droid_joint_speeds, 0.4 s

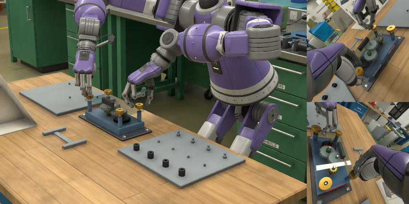R joints 139 42 -120 102 93 -34 15, 556 -87 102, 1 1 -100, 70 72 1, 0, tips 17 49 121, 23 60 125, 6 57 126, -10 41 62. L joints 127 51 -102 128 58 -61 62, 472 88 97, 1 0 -100, -91 42 0, 37, tips 15 -21 125, 24 -72 125, 6 -73 125, -10 -40 66. Torso joints 403. Base. Camera 1408 1311 662, -59 -73 -34, -78 63 1

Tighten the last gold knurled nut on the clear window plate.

[0.03, 0.01, 0.04, 0.01, 0.02, -0.02, 0.00, 1.00, 0.001, 0.008, -0.005, 0.001, -0.006, -0.002, 0.000, -0.005, -0.002, 0.000, 0.000, 0.000, 0.00, 0.00, 0.00, 0.01, 0.00, 0.00, 0.01, 0.62, 0.000, 0.000, 0.000, 0.000, 0.000, 0.000, 0.000, 0.000, 0.000, 0.000, 0.000, 0.000, 0.001, 0.000, 0.000, 0.000]
